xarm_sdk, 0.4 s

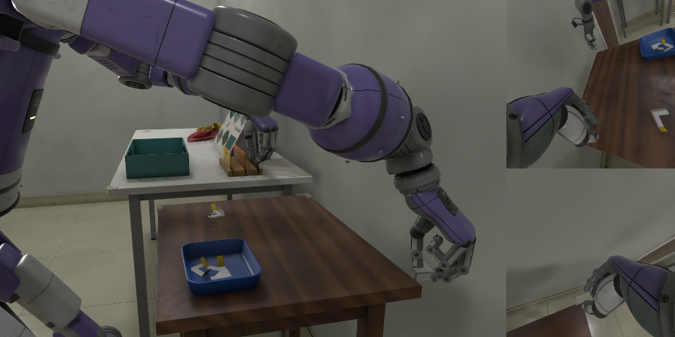R 651 -220 36, -12 22 -97, 69 -68 -24, 14, tips 15 32 124, 24 61 125, 6 60 125, -11 43 56. L 482 265 128, -8 10 -99, -63 77 13, 11, tips 15 -34 125, 24 -59 126, 6 -59 125, -10 -40 66. Base. Camera 256 -712 331, 21 95 -23, 98 -22 0
right.set_servo_cartesian([650.7, -220.4, 35.7, -165.9, -4.2, 44.1])
right.set_gripper_position(122)
right.move_thumb(14.6, 31.6, 124.0)
right.move_index(23.7, 60.8, 125.3)
right.move_middle(6.2, 60.0, 124.9)
right.move_ring(-10.8, 43.5, 55.6)
left.set_servo_cartesian([482.5, 265.1, 128.0, 172.5, 0.1, -140.5])
left.set_gripper_position(96)
left.move_thumb(14.5, -33.6, 124.6)
left.move_index(23.5, -59.5, 125.8)
left.move_middle(6.5, -59.5, 124.9)
left.move_ring(-10.0, -40.4, 65.6)
base.move(0.0, 0.0, 0.0)

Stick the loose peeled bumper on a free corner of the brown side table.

right.set_servo_cartesian([646.6, -216.4, 10.7, -165.9, -4.1, 44.1])
right.set_gripper_position(2)
right.move_thumb(14.8, 39.3, 121.5)
right.move_index(23.1, 58.4, 124.7)
right.move_middle(6.0, 54.0, 122.1)
left.set_servo_cartesian([482.4, 264.9, 128.0, 172.5, 0.1, -140.5])
left.set_gripper_position(93)
left.move_thumb(14.7, -33.6, 124.7)
left.move_ring(-9.9, -40.4, 65.7)
base.move(0.1, 0.1, 0.0)
